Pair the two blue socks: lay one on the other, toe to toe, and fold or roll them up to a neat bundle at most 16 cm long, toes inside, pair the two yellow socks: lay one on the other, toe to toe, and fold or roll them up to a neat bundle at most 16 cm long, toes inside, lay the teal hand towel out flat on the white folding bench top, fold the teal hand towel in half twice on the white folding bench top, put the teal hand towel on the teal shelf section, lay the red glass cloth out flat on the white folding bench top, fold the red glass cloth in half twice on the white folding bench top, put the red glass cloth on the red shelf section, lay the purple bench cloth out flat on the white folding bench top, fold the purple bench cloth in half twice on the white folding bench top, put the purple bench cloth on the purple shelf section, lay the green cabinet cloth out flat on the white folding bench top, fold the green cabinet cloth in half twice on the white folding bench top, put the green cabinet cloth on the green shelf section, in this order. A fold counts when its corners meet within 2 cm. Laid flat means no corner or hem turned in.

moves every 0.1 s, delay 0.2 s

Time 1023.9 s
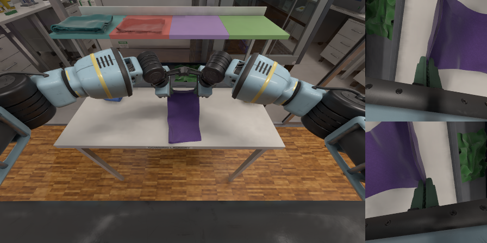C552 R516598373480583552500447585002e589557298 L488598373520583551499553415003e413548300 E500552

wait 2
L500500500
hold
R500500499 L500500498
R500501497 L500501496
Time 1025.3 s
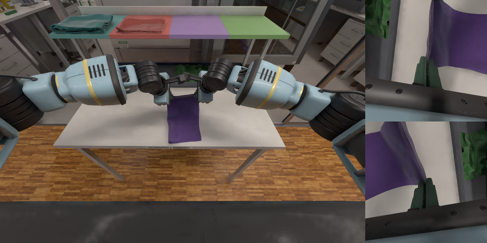C552 R516600366480581555501445583002e593557296 L488599362522582554498555417003e408547298 E500552

R501510486502500500500 L500509484503500501500
R501512486503500500500 L500512484503500500500
R501514485504500499500 L501515484503500500500
R500517484504500499500 L500517484504500500500
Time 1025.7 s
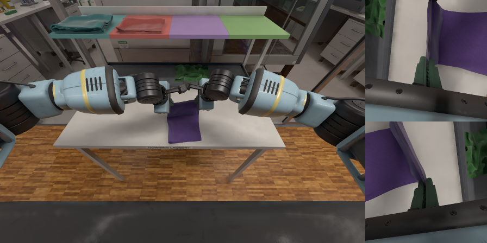C552 R516603360479580557501442582002e596559294 L489602355521580556498558419003e405549297 E500552

R500517485504500500500 L500517484504500500500
R500517485504500500500 L500517484504500500500e497511497
R500516486504500500500 L500516485504499500500e498510498
R501515486504500500500 L500516486505499500500
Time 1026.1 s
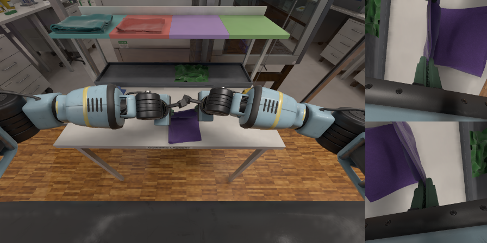C552 R516610353480576562501437578002e599564292 L489609348522577561498562422003e403554295 E500552

R501514487505500500500 L500514487505500500500
R500512488505500500500 L500512488504500500500
R500512489504500500500 L500511490504500500500
R500511490505501500500 L500511490505500500500
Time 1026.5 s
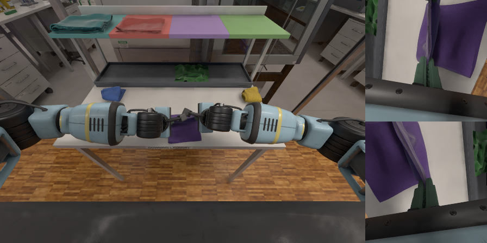C552 R516616347480572566501432574002e601569288 L489615342521572566499568426003e402559294 E500552

R500511490505500500500e501508495 L500511490505500500500
R500510491505500500500 L500509490505500500500
R500510491505500500500 L500509491505500500500
R500510492505500499500 L500510491505500500500
